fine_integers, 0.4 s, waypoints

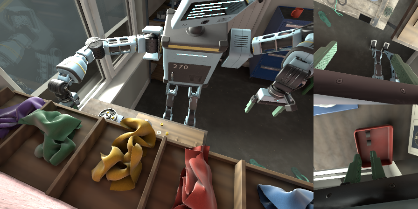R 478 -638 953, 1 0 -100, 100 -8 1, 19. L 433 340 1121, 0 0 -100, 0 -100 0, 110. Base. Camera 940 -54 1685, -63 -12 -76, -18 98 -1
47774,-63754,95273,23014,21289,126,1923,43257,34022,112149,31413,1,-5,11000,0,0,0

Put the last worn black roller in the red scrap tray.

44300,-54973,95271,17513,25980,-21,1923,43247,34016,112162,31412,1,1,11000,-58,-17,-9
